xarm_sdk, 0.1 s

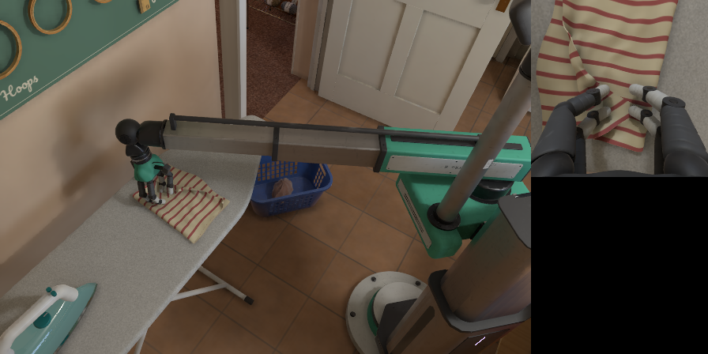R 259 939 903, -23 -21 -95, -81 58 7, 26, tips 19 -21 147, 18 21 146, -18 21 147, -18 -21 146. Camera -599 818 2054, 60 -15 -79, -20 -98 3
arm.set_servo_cartesian([258.8, 938.9, 902.9, 175.9, -17.7, -124.7])
arm.set_gripper_position(179)
arm.move_thumb(18.6, -21.0, 146.7)
arm.move_index(18.4, 21.4, 146.4)
arm.move_middle(-18.4, 21.2, 146.6)
arm.move_ring(-18.4, -21.3, 146.4)

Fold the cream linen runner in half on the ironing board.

arm.set_servo_cartesian([258.8, 938.8, 901.5, 175.9, -17.8, -124.6])
arm.set_gripper_position(172)
arm.move_thumb(18.6, -18.6, 146.7)
arm.move_index(18.4, 19.6, 146.4)
arm.move_middle(-18.4, 18.9, 146.7)
arm.move_ring(-18.4, -19.3, 146.4)
